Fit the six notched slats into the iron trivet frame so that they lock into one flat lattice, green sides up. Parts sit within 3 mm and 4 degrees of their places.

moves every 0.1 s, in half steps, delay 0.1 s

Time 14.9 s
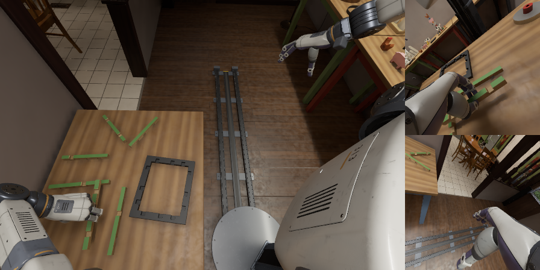C559 R592611397500600499424500564096t515488623i521606624m504606625r487607622l472604602e642497343 L416664275500600499400500493008t516462622i523439625m506439624r490457556l478458551e453594232

hold
hold
hold
hold
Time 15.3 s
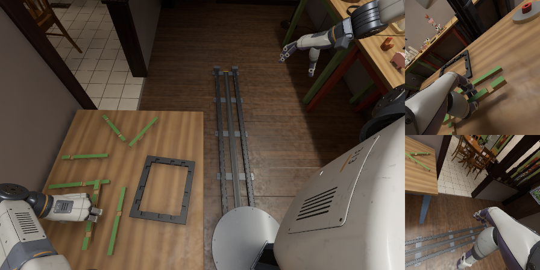C559 R591610395500600500423500564096t515488623i521606624m504606625r487607622l472604602e642497343 L415664273500600500400500492008t516462622i523439625m506439624r490457556l478458551e453594231

hold
hold
hold
L509494504500484500500
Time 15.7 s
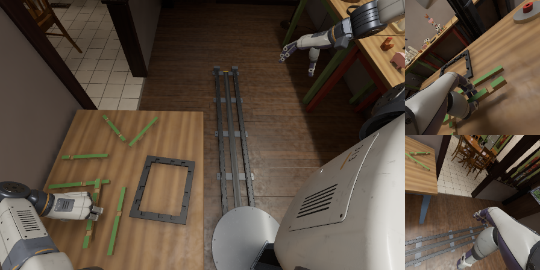C559 R591610395500600500423500564096t515488623i521606624m504606625r487607622l472604602e642497343 L415664273500600500400500492008t516462622i523439625m506439624r490457556l478458551e453594231

L522488513501466502500
L536486518501446502500
L546486520503434501500
L551490521503428501500
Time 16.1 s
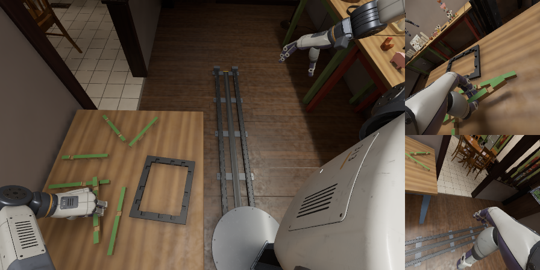C559 R591610396500600500423500564096t515488623i521606624m504606625r487607622l472604602e642497343 L421662277499600500408499461008t516462622i523439625m506439624r490457556l478458551e453597215

L553492525503428501500e517506402
L553492529503428501500e518498410
L554492531503428501500
L555494528501428502500
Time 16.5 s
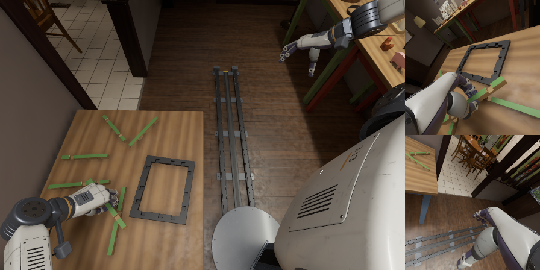C559 R591610396500600500423500564096t515488623i521606624m504606625r487607622l472604602e642497343 L432661282498600500438498422008t516462622i523439625m506439624r490457556l478458551e457598198

L553496525501428502500
L555496524501428502500
L555496524501428502500
L554498527501428502500
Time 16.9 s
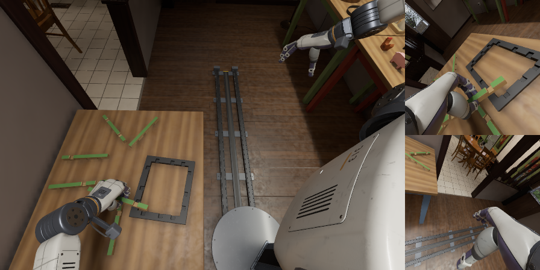C559 R591610395500600500423500564096t515488623i521606624m504606625r487607622l472604602e642497343 L442660287496600497483497402008t516462622i523439625m506439624r490457556l478458551e459596188

L550502528501430502500e518530491
L550502528501428502500e523550506
L550502528501428502500
L550502528499426503500
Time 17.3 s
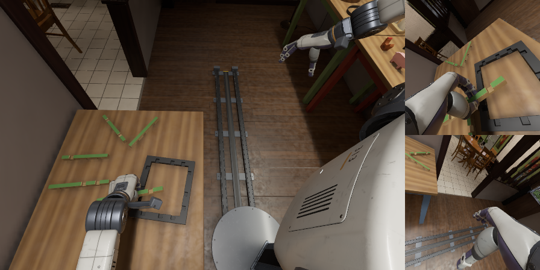C559 R591610395500600500423500564096t515488623i521606624m504606625r487607622l472604602e642497343 L453660292497600496531497405008t516462622i523439625m506439624r490457556l478458551e463603188

L549504527499428503500
L548506529499428503500
L551510530498426501500
L550514528496426500500
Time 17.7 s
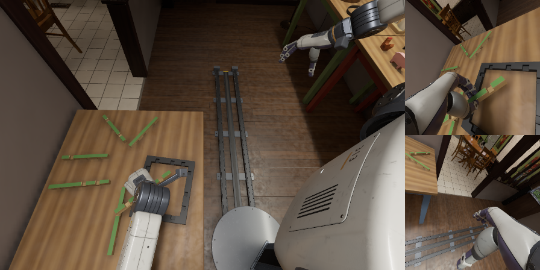C559 R591610395500600500423500564096t515488623i521606624m504606625r487607622l472604602e642497343 L463661298499600495573498432008t516462622i523439625m506439624r490457556l478458551e470619200

L548516525496430500500e542566596
L545518522496436500500t501480492i499512496
L538518521496444500500
L529518517496454500500
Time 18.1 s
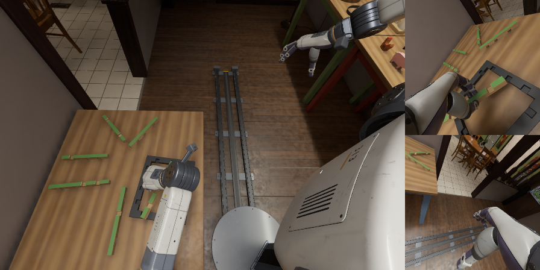C559 R591610395500600500423500564096t515488623i521606624m504606625r487607622l472604602e642497343 L472664302502600494595497470008t516463622i524440625m506439624r490457556l478458551e478631217

L519514511497466499500
L511510504498482501500
L504504500498494501500
hold
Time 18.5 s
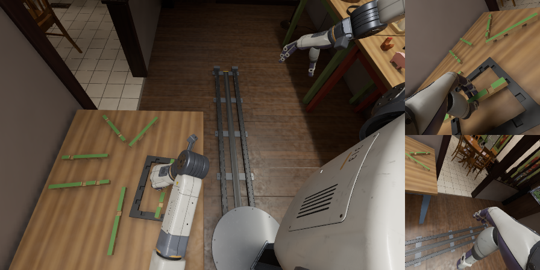C559 R591610396500600500423500564096t515488623i521606624m504606625r487607622l472604602e642497343 L475666304502600493599497486008t515463623i524440625m506439624r490457556l478458551e483634223

hold
hold
L498502501500498500500
L499506503498496501500
L500510504499494503500
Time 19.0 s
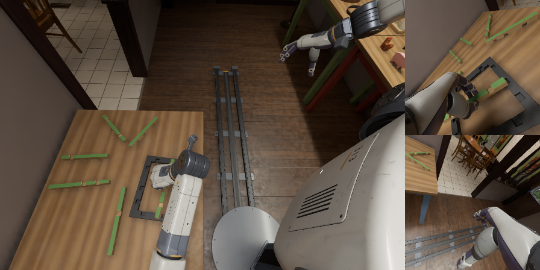C559 R591610395500600500423500564096t515488623i521606624m504606625r487607622l472604602e642497343 L474666304502600493599497486008t515463623i524440625m506439624r490457556l478458551e483634224

L502512504
L501512502
L501512502500498500500
L498510501500496500500
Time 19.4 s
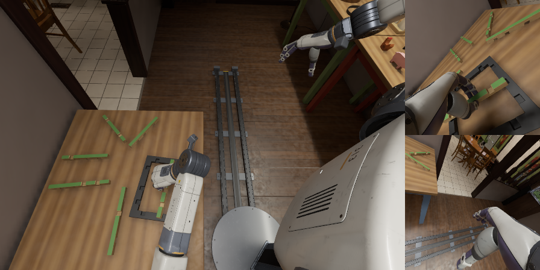C559 R591610395500600500423500564096t515488623i521606624m504606625r487607622l472604602e642497343 L474669304501600492599498489008t515463623i524440625m506439624r490457556l478458551e484635224

L496506500500496500500
L495502498500494500500
L496502500
L501504502503498505500
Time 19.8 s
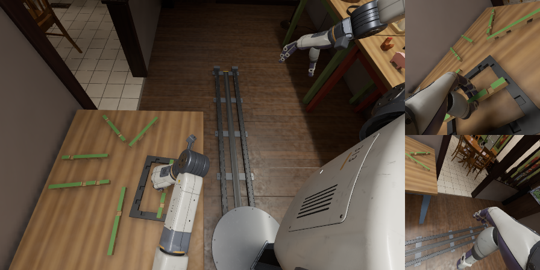C559 R591610395500600500423500564096t515488623i521606624m504606625r487607622l472604602e642497343 L474670304502600493600498492008t515463623i524440625m506439624r490457556l478458551e485635225

L505504506505502509500
L506504504507502510500t503479491m499511495
L503504501507502505500
L501506497506502504500
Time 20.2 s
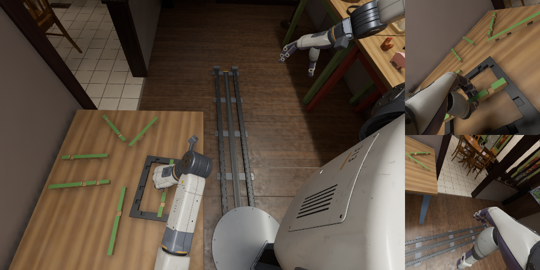C559 R591610395500600500423500564096t515488623i521606624m504606625r487607622l472604602e642497343 L474671305497600496600503492008t515463623i524440625m506439624r490457556l478458551e485636223

L499504498504504504500e492496488
L497504499501506506500
L497504499501506506500
L499504498501504506500
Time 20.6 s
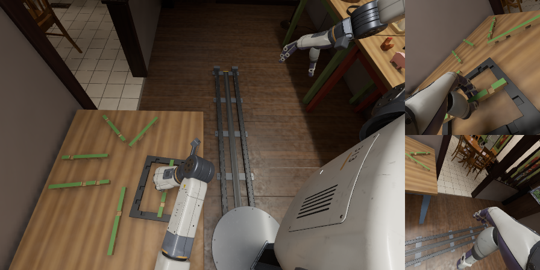C559 R591610395500600500423500564096t515488623i521606624m504606625r487607622l472604602e642497343 L474671305493600498599507489008t515463623i524440625m505440624r490457556l478458551e484635222

L501506497502500508500
L501506497502496504500
L499508498
L498508496
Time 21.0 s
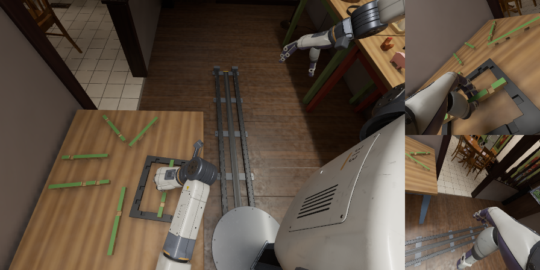C559 R591610395500600500423500564096t515488623i521606624m504606625r487607622l472604602e642497343 L474672305489599500599511489008t515463623i524440625m505440624r490457556l478458551e485635221

hold
hold
hold
L499504498498500496500
L500500500499500494500
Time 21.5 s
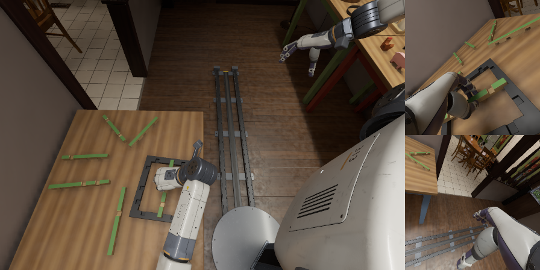C559 R591610395500600500423500564096t515488623i521606624m504606625r487607622l472604602e642497343 L474672305490600500599510489008t515463623i524440625m505440624r490457556l478458551e485635221

L498498501498500492500
L497498499
L496500500502500499500
L495500498504500503500
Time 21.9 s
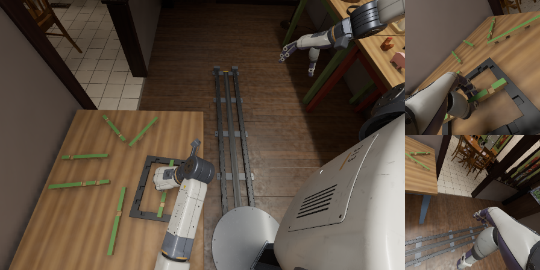C559 R591610395500600500423500564096t515488623i521606624m504606625r487607622l472604602e642497343 L474671305494600499599506489008t515463623i524440625m505440624r490457556l478458551e484635221

L496502497504500507500
L500502496503500514500
L504502496504498516500
L506502499
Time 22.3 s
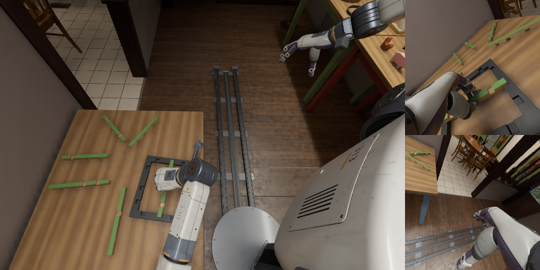C559 R591610396500600500423500564096t515488623i521606624m504606625r487607622l472604602e642497343 L474671305486599502598514489008t516463623i524440625m505440624r490457556l478458551e485636220

L504504500501498502500
L500504500502500495500
L497506499503500492500
L496508497
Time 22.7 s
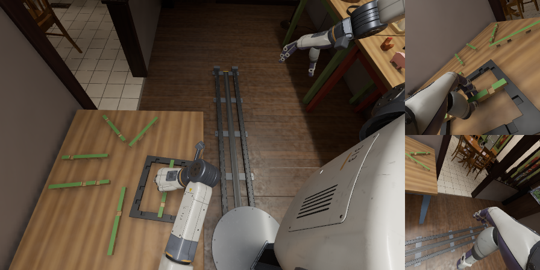C559 R591610395500600500423500564096t515488623i521606624m504606625r487607622l472604602e642497343 L475672305487599503599513490008t515463623i524440625m505440624r490457556l478458551e486636220

L497508499501500497500
hold
L499508498
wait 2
L499502498500500500500
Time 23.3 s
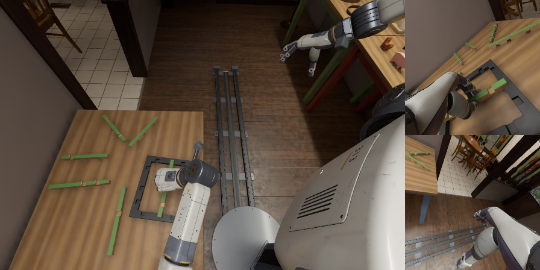C559 R591610395500600500423500564096t515488623i521606624m504606625r487607622l472604602e642497343 L474672305489599504599512490008t515463623i524440625m505440624r490457556l478458551e485636220

L499498498501500502500
L499498498503500501500
L499496498503500501500
L499492498503500501500
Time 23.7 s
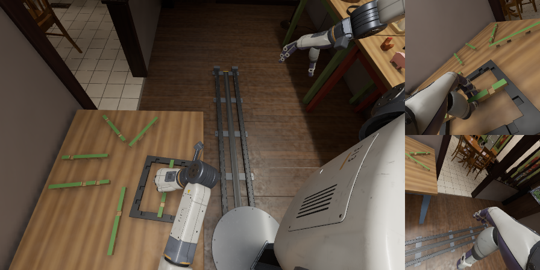C559 R591610396500600500423500564096t515488623i521606624m504606625r487607622l472604602e642497343 L474671305488599505599512489008t515463623i524440625m505440624r490457556l478458551e485636219

L500490500
L502490499
L502490499
L500488500
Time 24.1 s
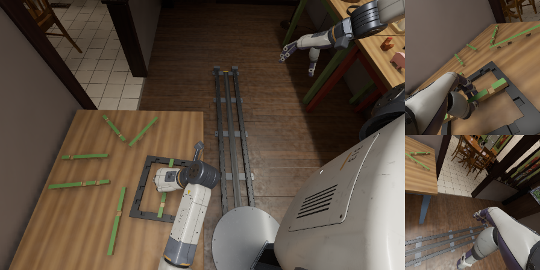C559 R591610395500600500423500564096t515488623i521606624m504606625r487607622l472604602e642497343 L475669305488599506599513489008t515463623i524440625m505440624r490457556l478458551e485636219

L500486500
L500488500499500507500e491494505
L501490497498502514500
L499492498497502517500
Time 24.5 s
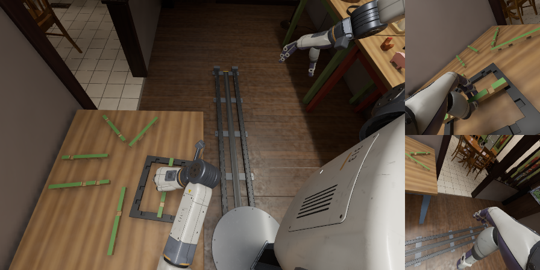C559 R591610395500600500423500564096t515488623i521606624m504606625r487607622l472604602e642497343 L474667304483598505598517489008t515463623i524440625m505440624r490457556l478458551e484635220

L498492496497500517500
L499496498496500511500t503479491i497512495
L500498500498500505500
hold
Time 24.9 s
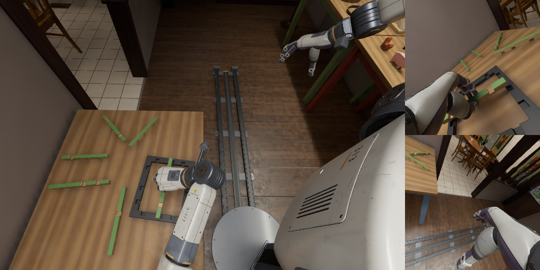C559 R591610395500600500423500564096t515488623i521606624m504606625r487607622l472604602e642497343 L474666304476597504596525488008t516463623i523440625m505440624r490457556l478458551e484635220

hold
hold
L498504501497502499500
L499508503495506498500
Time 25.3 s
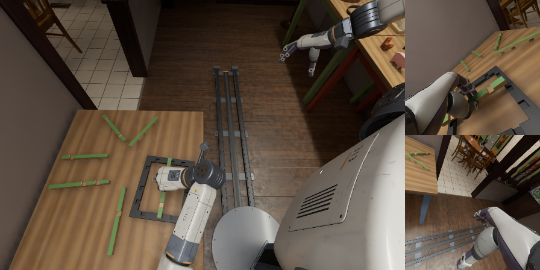C559 R591610395500600500423500564096t515488623i521606624m504606625r487607622l472604602e642497343 L474666304476597503596525488008t516463623i522440625m505440624r490457556l478458551e484635221

L499510503490508498500
L499510503492506497500
L498510501
L498510501
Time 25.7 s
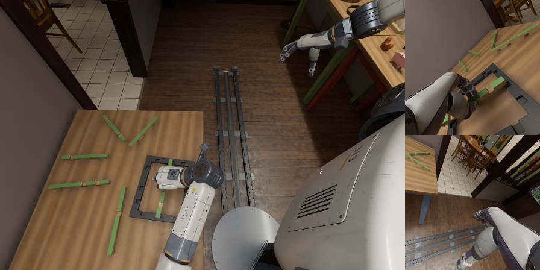C559 R591610395500600500423500564096t515488623i521606624m504606625r487607622l472604602e642497343 L474668304477597499596522483008t516463623i522440625m505440624r490457556l478458551e483634221

L500512500
L503510501500502500500
L504506500500504500500
L506504499500506500500t502479491m501509496
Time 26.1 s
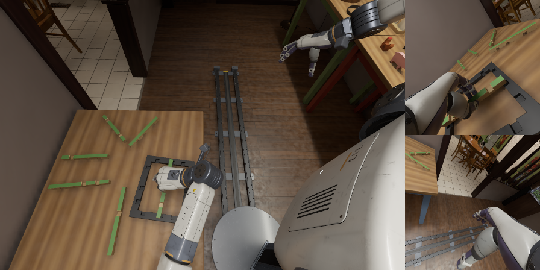C559 R591610395500600500423500564096t515488623i521606624m504606625r487607622l472604602e642497343 L474670305477597500596522482008t516463623i522439625m505440624r490457556l478458551e484635221

L508504498
L504504500503502496500
L498504505503500492500
L494504505504498489500
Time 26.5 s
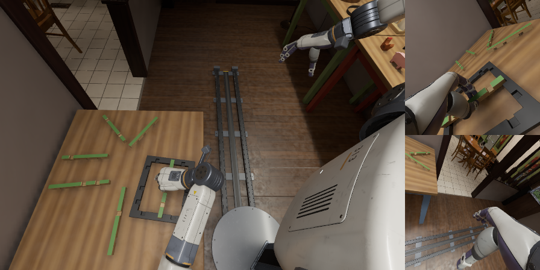C559 R591610395500600500423500564096t515488623i521606624m504606625r487607622l472604602e642497343 L475671305479598501596521480008t516463623i522439625m507440624r490457556l478458551e484635220

L493504504504498491500
L496506500505498493500
L498506501504496494500
L500508500499494494500
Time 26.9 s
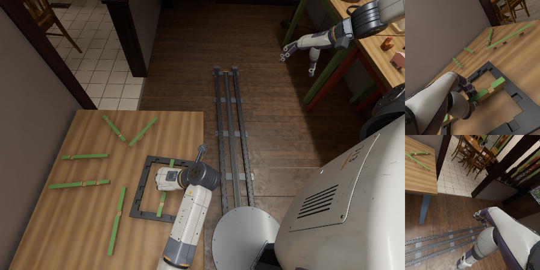C559 R591610395500600500423500564096t515488623i521606624m504606625r487607622l472604602e642497343 L474671305485599504597516483008t516463623i522440624m507440624r490457556l478458551e484635218

L502508499499492494500
L501508497499496494500
L498508496499500494500
L498510496500502496500
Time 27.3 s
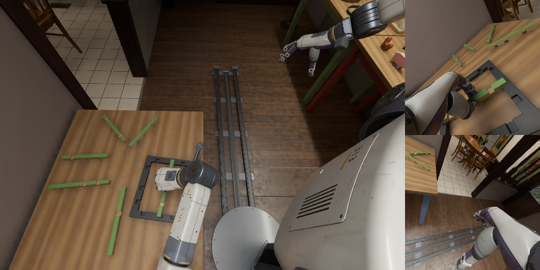C559 R591610396500600500423500564096t515488623i521606624m504606625r487607622l472604602e642497343 L474672305489599503598512485008t515463623i522439624m507440624r490457556l478458551e485635219

L500510496501502497500
L500512496
hold
hold
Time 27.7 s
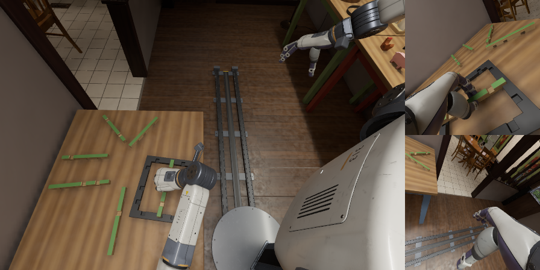C559 R591610395500600500423500564096t515488623i521606624m504606625r487607622l472604602e642497343 L474672305490599505598511484008t515462622i522439624m507440624r490457556l478458551e484635218

L500510496498500501500
L500506496500500504500
L501502497501498506500e498498501
L502500499501498506500
L504502500501498506500
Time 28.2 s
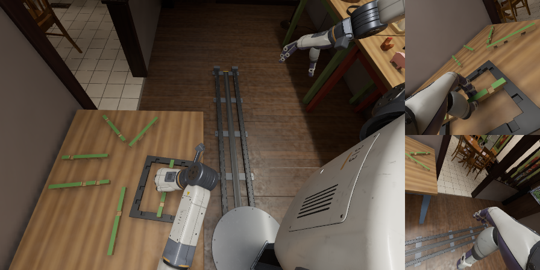C559 R591610395500600500423500564096t515488623i521606624m504606625r487607622l472604602e642497343 L474672305487599505598514485008t516463623i522439624m507440624r490457556l478458551e484635218

L506502499501498502500
L505502497501498497500
L501504497500498491500
L496504497501500484500
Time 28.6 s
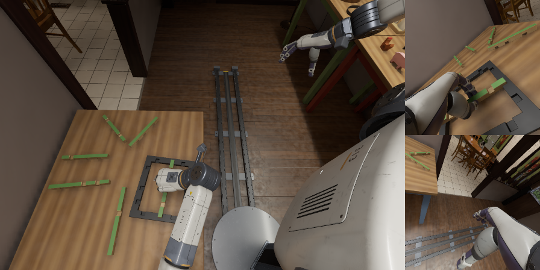C559 R591610395500600500423500564096t515488623i521606624m504606625r487607622l472604602e642497343 L475672305486599506598514486008t515462622i522439625m507439624r490457556l478458551e485635218

L492504497501502484500
L490506498
L495506498500502500500
L498508496503500505500
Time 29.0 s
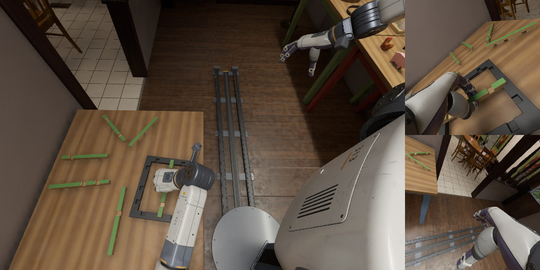C559 R591610395500600500423500564096t515488623i521606624m504606625r487607622l472604602e642497343 L474672305494600506599507485008t516463623i522440624m507440624r490457556l478458551e484634217

L501510497504500507500i500511496
L500512496504498503500
L500512496
hold
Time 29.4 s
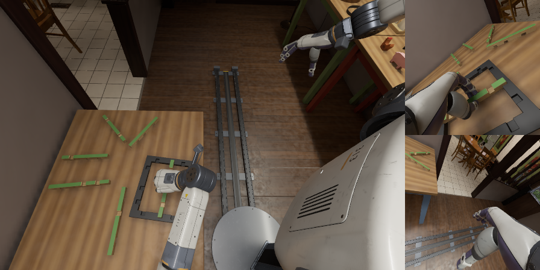C559 R591610395500600500423500564096t515488623i521606624m504606625r487607622l472604602e642497343 L474673305491599509599510486008t516463623i524440624m507440624r490457556l478458551e485635216

hold
Lt501488496i499506498m499506498
L500504500t500499500i500501500m500501500
L500502500t500502500i500498500m500498500
L500498500t500501500i500499500m500499500
L499486498t500502500i500498500m500498500
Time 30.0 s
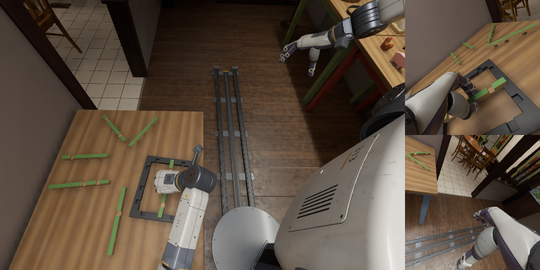C559 R591610395500600500423500564096t515488623i521606624m504606625r487607622l472604602e642497343 L474673305491599508599510486013t516465623i524437625m507438625r490457556l478458551e485635216

L497472499t500503500i500496500m500496500
L497462499t499509500i500493500m500494500r500502503l501502502
L498458501t499508501i500496500r500501503l500501503e485490510
L499456503t499506501r500502506l501502506
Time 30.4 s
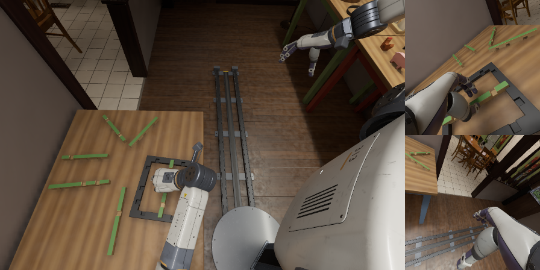C559 R591610395500600500423500564096t515488623i521606624m504606625r487607622l472604602e642497343 L474666304491599509599510486025t515472623i524432625m507432625r490458558l478460553e483634217

L501458502t500503501i499499501r500501503
L501474502m499499501l500500503
Lr500500502l500500502
L500498500l500500502
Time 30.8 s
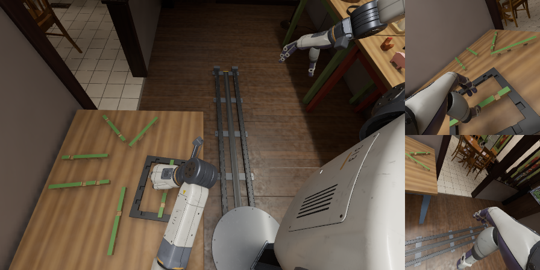C559 R591610395500600500423500564096t515488623i521606624m504606625r487607622l472604602e642497343 L474660305491599509599510486030t515475624i523430626m506431626r490459562l478461558e482633218

L500500500r500500502
Lr500500502
Lr500500502 B502497498
B509489493
Lr500501501 B519478485
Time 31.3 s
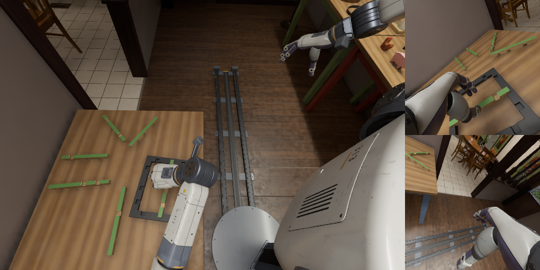C559 R592610397500600500424500565096t515488623i521606624m504606625r487607622l472604602e643497345 L475660307491599509598510485030t515475624i523430626m506430626r490459565l479461559e482633222

B528468477
B534461472
B539457469
B541458469
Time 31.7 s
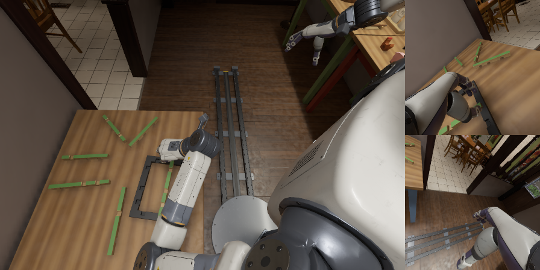C559 R604610418500600500429500571096t515488623i521606624m504606625r487607622l472604602e650497361 L479660338492599509597510478030t515475624i523430626m506430626r490460566l479461559e479633251

B539462471
B533468475
B525477481
B515487489
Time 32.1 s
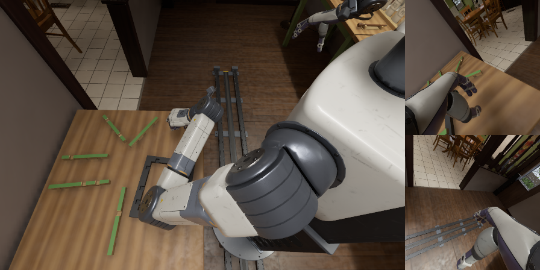C559 R614611437500600499435500576096t515488623i521606624m504606625r487607622l472604602e656497376 L484661366493599509595510470030t515475624i523430626m506430626r490460566l479461559e477633279

hold
hold
hold
hold
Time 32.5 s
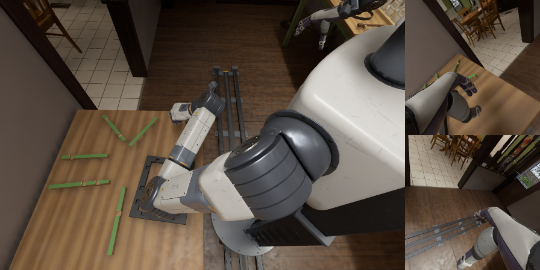C559 R615610437500600500435500576096t515488623i521606624m504606625r487607622l472604602e657497377 L485660367493599510595510470030t515475624i523430626m506430626r490460566l479461559e477633282

hold
hold
hold
hold
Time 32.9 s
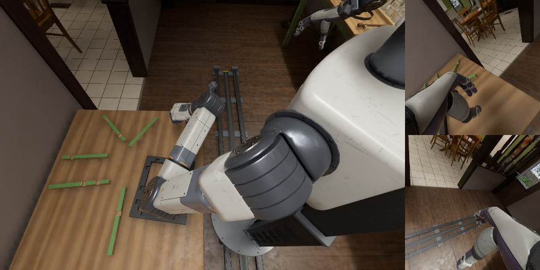C559 R615610437500600500435500576096t515488623i521606624m504606625r487607622l472604602e657497377 L485661368493599510595510470030t515475624i523430626m506430626r490460566l479461559e477633281

hold
hold
hold
E505501
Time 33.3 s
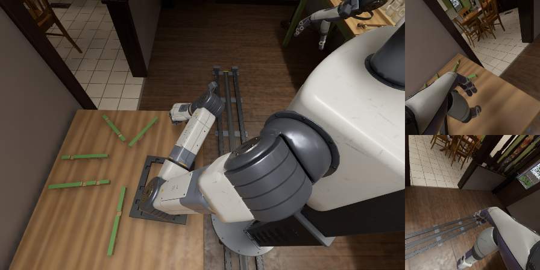C559 R615610437500600500435500576096t515488623i521606624m504606625r487607622l472604602e657497377 L485660368493599510595510470030t515475624i523430626m506430626r490460566l479461559e477633281

E526502
E558504
E588506
E604507
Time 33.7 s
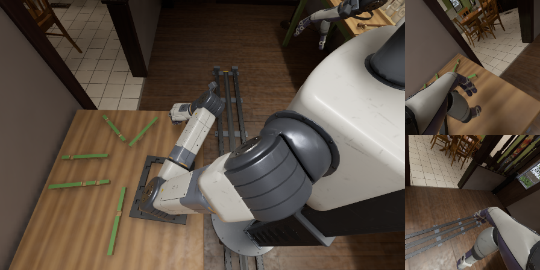C559 R615610437500600500435500576096t515488623i521606624m504606625r487607622l472604602e657497377 L485660368493599510595510470030t515475624i523430626m506430626r490460566l479461559e477633281

E600507
E576505
hold
hold
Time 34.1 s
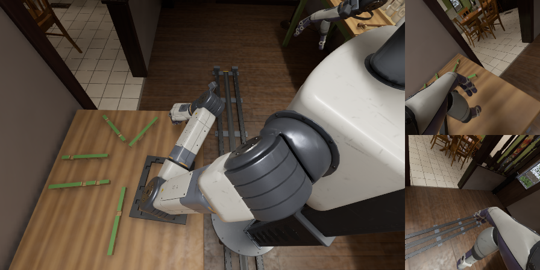C559 R615610437500600500435500576096t515488623i521606624m504606625r487607622l472604602e657497377 L485660368493599510595510470030t515475624i523430626m506430626r490460566l479461559e477633281

hold
hold
hold
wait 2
L480490499500490500500
